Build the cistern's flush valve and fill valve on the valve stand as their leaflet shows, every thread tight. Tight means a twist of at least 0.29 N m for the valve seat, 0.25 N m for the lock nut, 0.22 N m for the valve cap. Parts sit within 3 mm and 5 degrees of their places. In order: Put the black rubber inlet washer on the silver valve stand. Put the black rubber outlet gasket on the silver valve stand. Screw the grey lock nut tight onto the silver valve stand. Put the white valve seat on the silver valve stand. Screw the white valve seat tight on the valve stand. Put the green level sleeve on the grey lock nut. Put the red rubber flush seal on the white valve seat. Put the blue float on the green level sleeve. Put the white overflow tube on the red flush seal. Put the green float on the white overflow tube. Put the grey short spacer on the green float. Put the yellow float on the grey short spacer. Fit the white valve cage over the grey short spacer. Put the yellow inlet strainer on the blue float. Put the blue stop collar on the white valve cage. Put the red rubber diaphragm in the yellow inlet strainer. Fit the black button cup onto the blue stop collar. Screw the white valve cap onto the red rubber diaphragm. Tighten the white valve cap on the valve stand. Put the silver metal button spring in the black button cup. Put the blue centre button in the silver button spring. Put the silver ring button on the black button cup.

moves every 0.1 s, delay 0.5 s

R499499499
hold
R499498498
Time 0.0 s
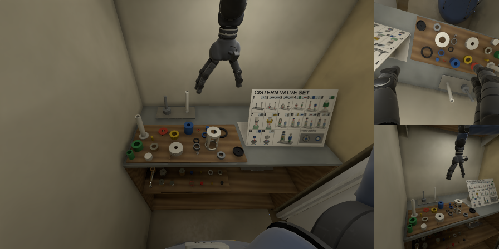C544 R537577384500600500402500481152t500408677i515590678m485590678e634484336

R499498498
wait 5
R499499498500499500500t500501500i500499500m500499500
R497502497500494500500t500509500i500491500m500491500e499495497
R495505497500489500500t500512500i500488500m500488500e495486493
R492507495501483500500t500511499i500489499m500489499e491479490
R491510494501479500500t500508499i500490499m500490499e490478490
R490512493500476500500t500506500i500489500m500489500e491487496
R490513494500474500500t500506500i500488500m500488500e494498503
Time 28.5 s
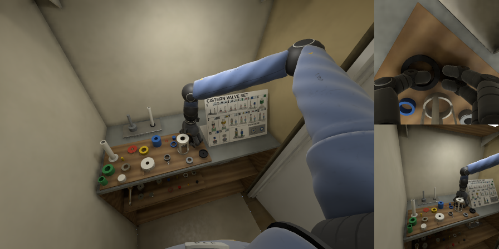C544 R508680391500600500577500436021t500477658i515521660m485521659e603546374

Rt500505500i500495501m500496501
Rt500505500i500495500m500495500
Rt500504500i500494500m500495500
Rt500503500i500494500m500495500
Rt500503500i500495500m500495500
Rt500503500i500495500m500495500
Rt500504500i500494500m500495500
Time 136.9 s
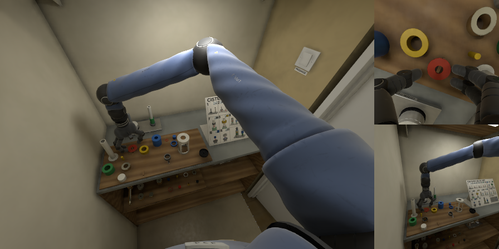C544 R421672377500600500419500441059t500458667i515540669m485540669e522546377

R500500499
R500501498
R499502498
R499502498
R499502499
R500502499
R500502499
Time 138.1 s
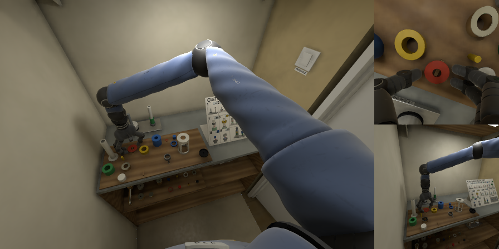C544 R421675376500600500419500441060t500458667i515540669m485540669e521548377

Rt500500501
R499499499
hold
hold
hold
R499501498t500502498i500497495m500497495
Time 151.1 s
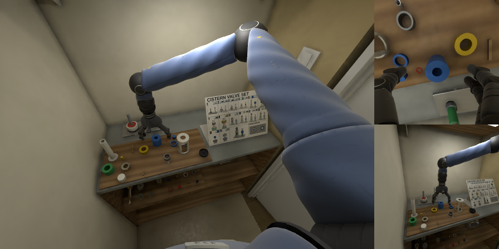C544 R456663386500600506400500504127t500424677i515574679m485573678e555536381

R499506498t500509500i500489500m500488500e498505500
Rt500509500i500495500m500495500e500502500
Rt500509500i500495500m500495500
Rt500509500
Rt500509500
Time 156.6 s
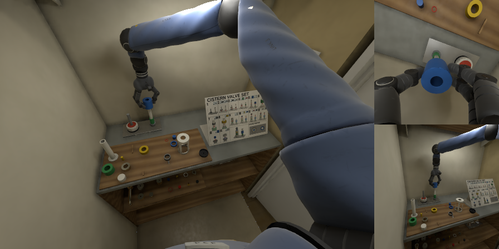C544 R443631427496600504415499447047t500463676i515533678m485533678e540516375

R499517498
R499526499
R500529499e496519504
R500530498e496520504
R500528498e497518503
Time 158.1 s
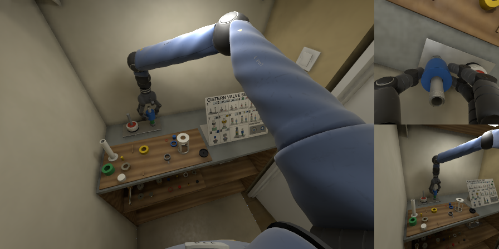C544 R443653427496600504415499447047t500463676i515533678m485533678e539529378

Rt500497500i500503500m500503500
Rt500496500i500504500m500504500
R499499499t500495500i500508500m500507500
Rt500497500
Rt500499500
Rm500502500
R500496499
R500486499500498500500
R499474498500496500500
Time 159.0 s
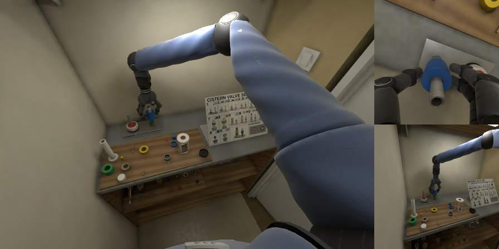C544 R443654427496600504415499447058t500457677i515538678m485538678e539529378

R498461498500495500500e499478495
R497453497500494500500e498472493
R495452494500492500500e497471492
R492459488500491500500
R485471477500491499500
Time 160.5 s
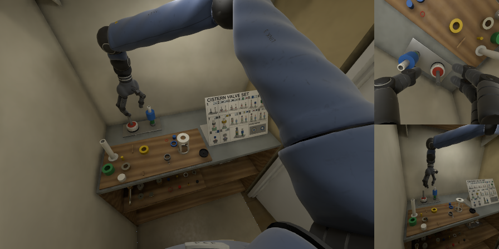C544 R427625404495600504435500424064t500456677i515542678m485542678e533508371

R470511458499491500500e471506492
R474511463500492500500e474508493
R479511471500493500500e478509494
R486508481500495501500e485506496
R492506488500497501500e492506499
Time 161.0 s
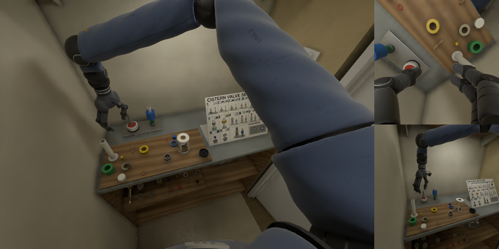C544 R410627380494600504450501413064t500456677i515542678m485542678e519508368

hold
hold
R500499499
hold
R500501499t500504500i500496500m500496500
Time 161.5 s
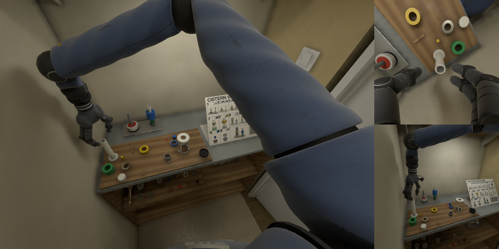C544 R398633363494600503462501407064t500456677i515542678m485542678e506510364

R500509499t500512500i500488500m500488500
R500520500t500512500i500488500m500488500
R498532500t500502500i500498500m500498500
R497539500t500505499i500496499m500496499
R498541498t500502500i500498500m500499500e490527503
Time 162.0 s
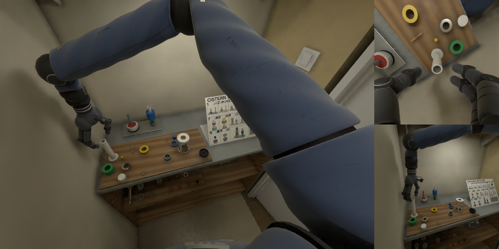C544 R397635362493600503463500407064t500456677i515542678m485542678e505511364

R499537498500500500500t500507499i500495499m500495499
R500530499t500508498i500494499m500494499
R500522499t500501500i500499500m500499500
R500511500t500497501
hold
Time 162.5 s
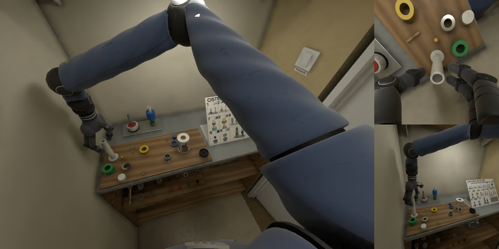C544 R397648362494600503463500407045t500466677i515533678m485533678e503520366

hold
hold
Rt500508500i500492500m500493500
Rt500512500i500489500m500489500
Rt500512500i500489500m500489500
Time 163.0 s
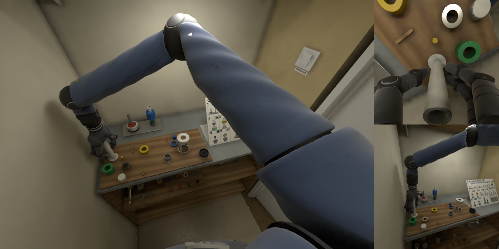C544 R396662362494600502463500407034t500471676i515528678m485528677e500529367

Rt500502500i500499500m500499500
Rt500503498i500497498m500500499
Rt500506496i500494497m500498498
Rt500508496i500493497m500496498
Rt500508497i500492498m500495499
Rt500507498
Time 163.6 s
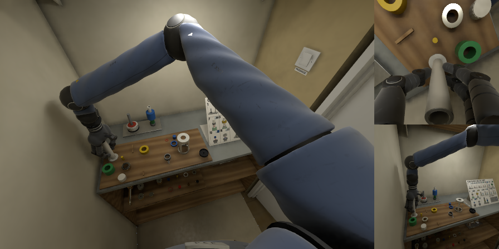C544 R396662362494600503463500407019t500479677i515521678m485520678e500529367

hold
R501494500i500491497
R503485504500502500500t500506499i500492498m500499500
R504477511500505500500t500504499i500493498
R505471518500507500500
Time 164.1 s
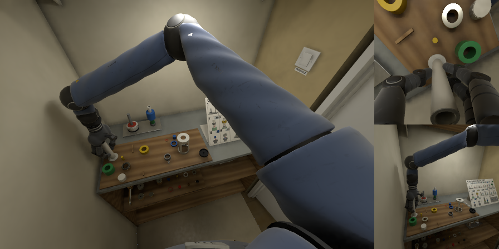C544 R396662362494600502463500407016t500481675i515522678m485518676e500529367

R506467526500508499500e509483500
R507465531500509499500t500505498i500492498e510480499
R508465534500510500500
R510466535500510500500
R511469536500509500500
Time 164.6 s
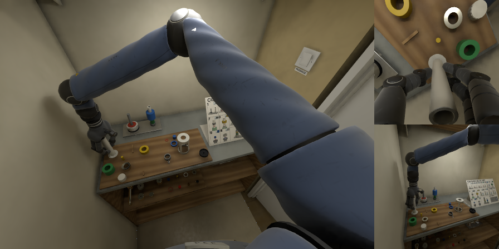C544 R398656365494600503459500409017t500480676i515522678m485518677e502526367

R510473539501509500500
R510477541501509500500
R509479543500509499500e500495498
R510480542500509499500t500506498m500498499e498496498
R509483540501509500500i500492497m500497499e497499499
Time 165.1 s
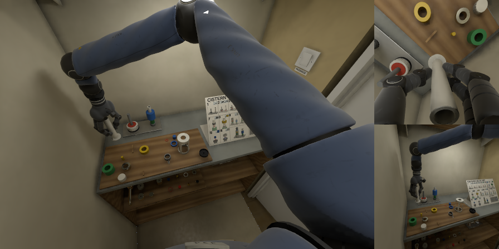C544 R402638383494600503444500417017t500480676i515521678m485518677e509517368

R508488535501509500500
R507492529501508500500i500491497
R505495520501505500500
R503498512501503500500
R501499505
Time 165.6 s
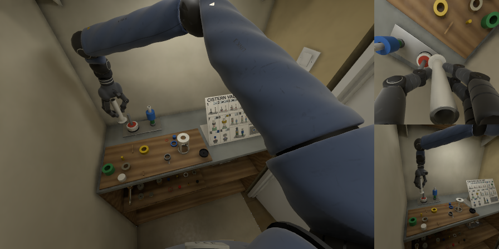C544 R408627406495600504431500428017t500480676i515521678m485517677e513513367

R499499501
hold
hold
hold
R500499500
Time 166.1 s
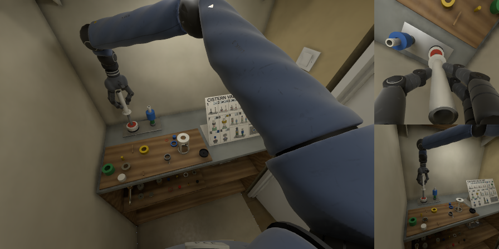C544 R411624418495600505424500435016t500480676i515521678m485517677e512514367

R501500502498500502500
R501502503497500503500
R502503502
R501504500
R499504500
R499504500
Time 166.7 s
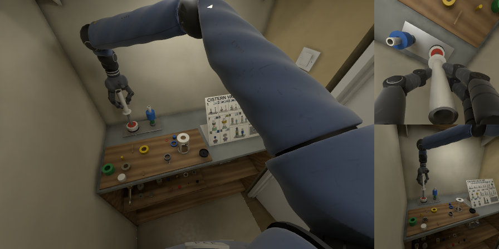C544 R411624419495600505424499435016t500480676i515521678m485517677e512514367

R499503499
R500503499
R500503499
R500504499
R500503498
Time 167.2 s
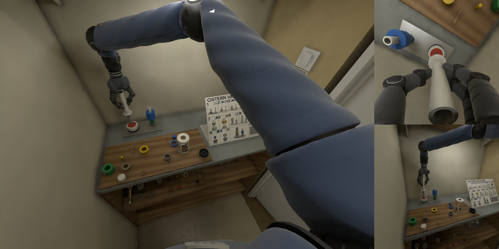C544 R411627420493600503424496435016t500480676i515521678m485517677e514516369

R500503498
hold
R499500499
hold
hold
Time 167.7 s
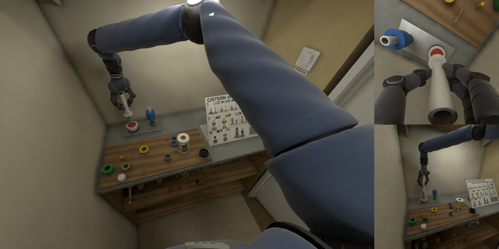C544 R411629420493600503424496435016t500480676i515521678m485517677e514518369

R500508499
R500517499
R500525499
R499527499e496517502
R500529499
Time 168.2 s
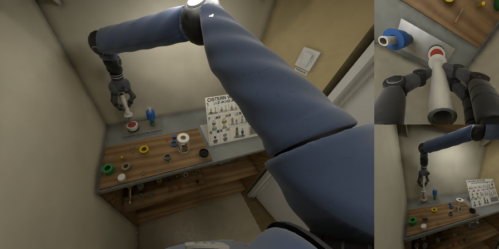C544 R411630420493600503424496435016t500480676i515521678m485517677e514519369

R500528499t500507498i500491497m500497499
R500524500t500508498i500490497m500496499
R500517499t500507498
R500508499
R500501499i500489496
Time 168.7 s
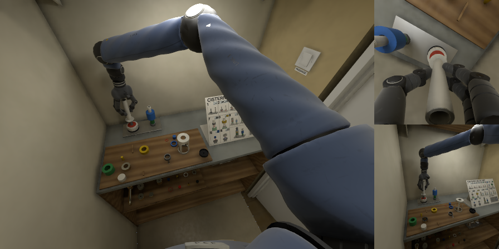C544 R411641420493600502424496435016t500480676i515521678m485517677e513524371

R500499499
hold
Rt500505498i500492497m500497498
Rt500502499i500497499m500499499
Rt500499500i500501500m500501500
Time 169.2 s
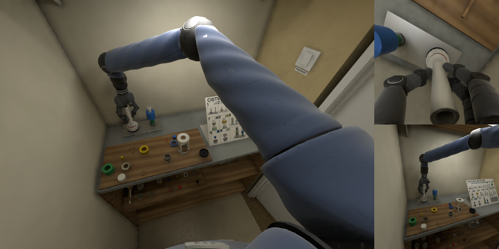C544 R411651420493600502424496435016t500481676i515522678m485517677e512531372

Rt500498500i500502500m500502500
Rt500496500i500503500m500503500
Rt500495500i500504500m500504500
Rt500487500i500512500m500514501
Rt500481500i500518500m500521501
Rt500482500m500519501
hold
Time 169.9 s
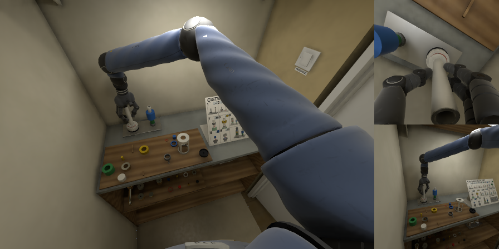C544 R411651420493600503424496435020t500479676i515524678m485519677e512531372

hold
Ri500501500
R500497499
R500486499
R500473499501499500500
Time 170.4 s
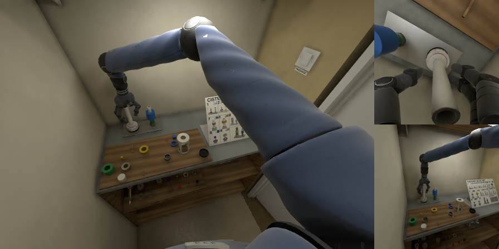C544 R411651420493600503424496435060t500458676i515542678m485540678e512531372

R500460499
R501454497501498500500e502473494
R501454494501497501500e504473495
R500460489501496501500e506477496
R500474479501495502500e513485500
R501490468501493503500e523492504
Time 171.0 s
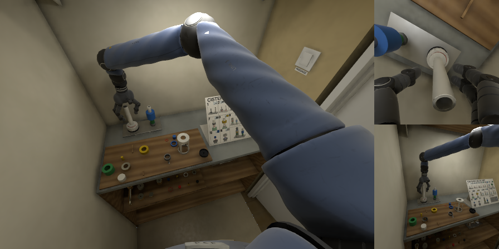C544 R411646420492600503424496435065t500456676i515543678m485543678e513528371

R503506458501491505500e529500508
R504515451501490506500
R505520447502489506500
R505521446502489507500
R503523446501489507500e523516509
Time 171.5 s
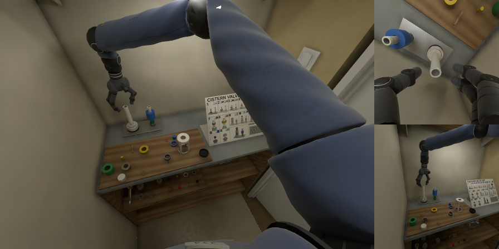C544 R411625416490599505428497430065t500456676i515543678m485543678e519514370

R499523448501489506500e515516507
R494523450501489506500e507518506
R490524451501489506500
R486524453502490506500
R483526452502489506500
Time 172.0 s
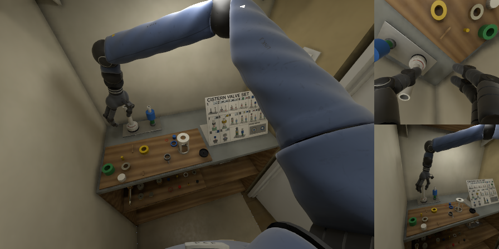C544 R413633391479598507443493418065t500456676i515543678m485543678e535516374

R482527453502489506500e488525503
R484526455502490506500e487525502
R486524461502491505500e489525502
R489522469502493505500e489524501
R492517480502495504500
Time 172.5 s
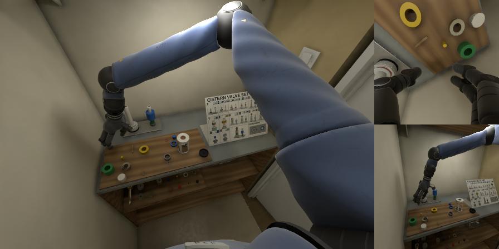C544 R409646365467594505461491408065t500456676i515543678m485543678e537525377

R496511488501497502500
R498505494
hold
hold
R499510499
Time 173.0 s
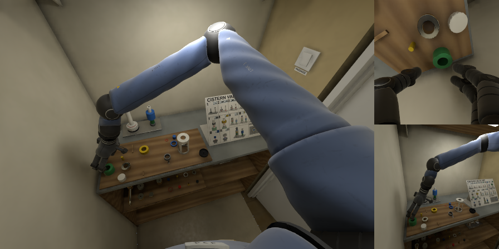C544 R401660344458591502478492403065t500456676i515543678m485543678e529536378

R498520499
R498524499
R499519500e499516501
R500511499e499507500
hold
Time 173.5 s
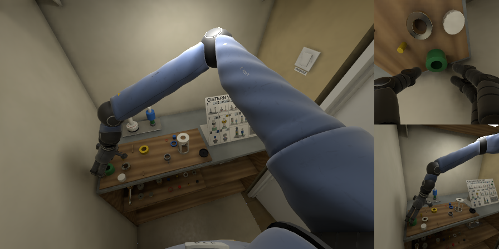C544 R400663341456590502481493402065t500456676i515543678m485543678e528539378

hold
hold
R499500499
hold
R499500499
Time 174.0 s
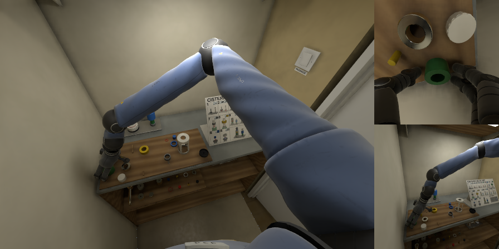C544 R400672341456590502481493402065t500456676i515543678m485543678e527546378

R499500499
hold
hold
Rt500508500i500491500m500492500
Rt500512500i500488500m500488500
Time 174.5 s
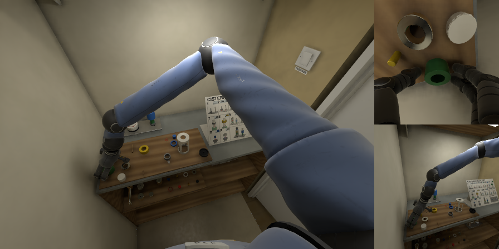C544 R400672341456590502481493402065t500456676i515543678m485543678e527546378

R499500499t500512500i500488500m500488500
Rt500502500i500497500m500498500
R500495502t500504499i500496499m500496499
R500486506500502500500t500508498i500493498m500493498
R501476512500505500500t500509497
R503470520501507500500t500510497i500492498m500492498
R503466528501508500500t500510498i500492499e512475500
R504464534500510499500
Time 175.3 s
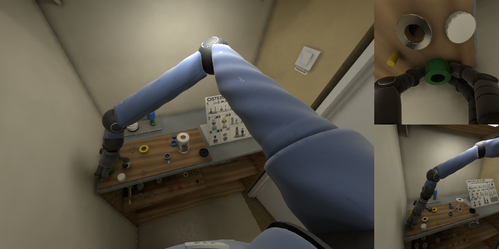C544 R400672341456590501481492402047t500465677i515536679m485534679e527546378

R505463537500510500500
R505464537500510500500
R505464538500510500500e516479499
R505466537500510499500e513479498
R505466540501510500500e513482498
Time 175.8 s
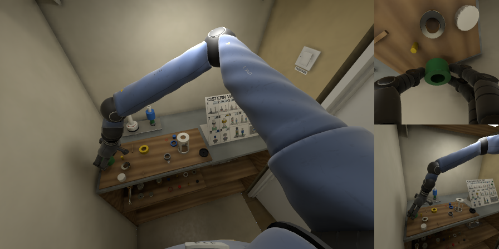C544 R401660350456590506472493404045t500466676i515535678m485533678e532538378

R505470542501510500500e510485498
R505473543500510500500e509487498
R504474545500510499500e505490498
R505475546501511499500e504491498
R505476546501511500500e502491498
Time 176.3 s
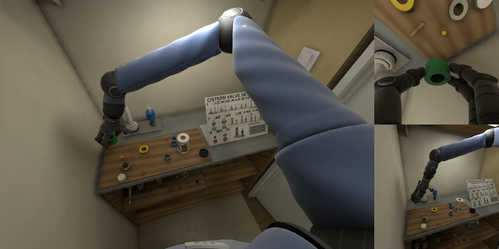C544 R404642370458590513455492411045t500466676i515534678m485533678e540526378

R505479545501510500500e501493498
R504481543500509500500e498497499
R503486536500509500500e496499499
R502494527501508500500
R501499517501505500500
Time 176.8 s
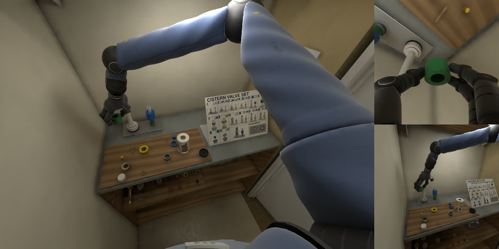C544 R408627395462590521439492421045t500466676i515534678m485533678e544518376

R500501509501503500500
R499501503501502500500
hold
hold
hold
